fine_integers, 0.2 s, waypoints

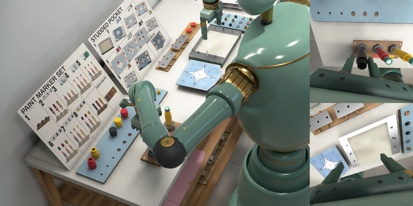R 466 -242 143, 0 0 -100, 0 -100 0, 110. L 355 382 116, 0 1 -100, -7 -100 -1, 39. Base. Camera -441 1212 1379, 48 -54 -69, -81 -58 -11
46573,-24203,14342,31388,20,-8,11000,35474,38249,11614,-31331,1052,31,3865,0,0,0

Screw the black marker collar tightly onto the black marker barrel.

46568,-24216,14343,31409,6,11,11000,35438,38217,11648,-31349,438,39,3365,-25,-10,3
